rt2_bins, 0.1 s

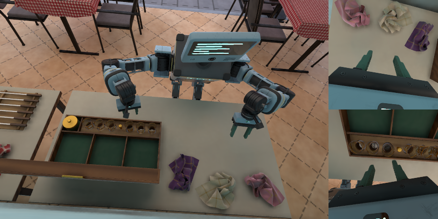R 492 -391 203, 0 0 -100, 29 -96 0, 50. L 583 172 222, 42 -2 -91, -5 -100 0, 60. Base. Camera 931 -241 1022, -50 3 -86, -5 100 6

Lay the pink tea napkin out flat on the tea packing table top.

0 128 128 128 128 128 128 140 128 128 128 128 128 128 116 128 140 128
